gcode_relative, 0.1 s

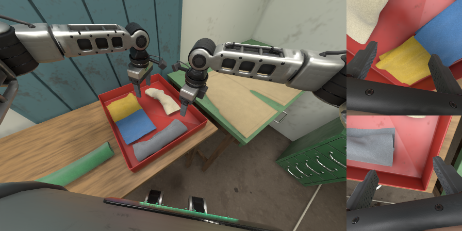R 442 -6 931, 6 7 -100, 92 -39 3, 83. L 513 202 937, 3 11 -99, -98 20 0, 78. Base. Head 8 52. Camera 115 10 1278, 61 9 -79, 14 -99 0

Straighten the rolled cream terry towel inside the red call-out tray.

T1 G91 G1 X4.9 Y8.9 Z-5.6 A0.8 B-0.4 C-3.5 S86.1
T2 G91 G1 X17.3 Y2.8 Z-5.3 A1.2 B-0.2 C-2.3 S78.4
